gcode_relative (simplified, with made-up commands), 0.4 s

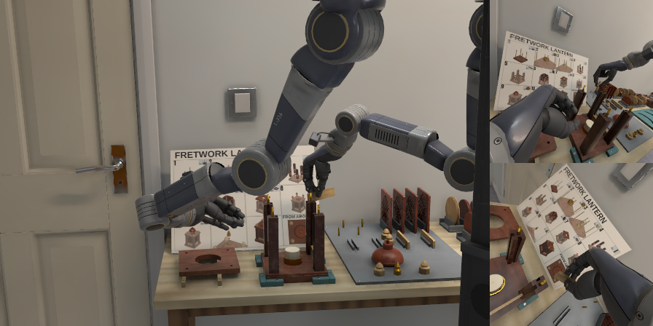R 524 -92 166, 3 -2 -100, 100 6 3, 1, tips 15 39 124, 24 54 125, 6 55 125, -10 42 56, -22 42 51. L 502 167 146, -36 -79 -49, -83 51 -22, 11, tips 15 -34 124, 21 -60 126, 4 -60 125, -12 -60 122, -28 -62 109. Base. Camera -661 887 581, 82 -53 -21, -54 -84 -3

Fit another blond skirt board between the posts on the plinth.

T1 G91 G1 X0.7 Y53.9 Z31.4 A-0.1 B-0.5 C-15.4 S0.0
T2 G91 G1 X0.0 Y0.0 Z0.0 A0.0 B0.0 C0.0 S10.5
